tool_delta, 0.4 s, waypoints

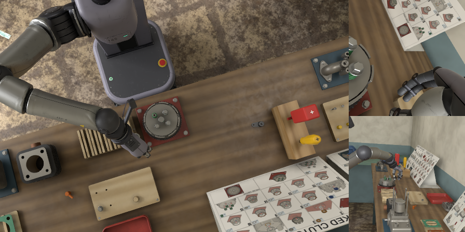R -104 1006 19, 0 100 0, 70 0 -72, 19, tips 13 23 104, 20 55 105, 6 55 105, -8 34 55. Base. Camera 1122, 0 99 11, 100 0 0

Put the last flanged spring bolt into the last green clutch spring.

R330533528500500496500t500500500i500500500m500500500r500500500 B500500500
